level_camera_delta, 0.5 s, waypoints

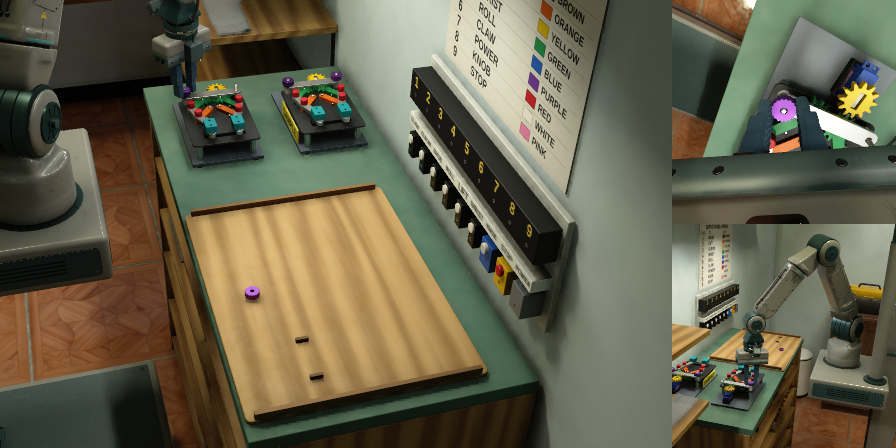R -270 952 1696, 0 100 1, 67 0 74, 22. Base. Camera 1038, 2 60 80, 100 -3 0

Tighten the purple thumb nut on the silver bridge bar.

R500501500500635500478 B500500500
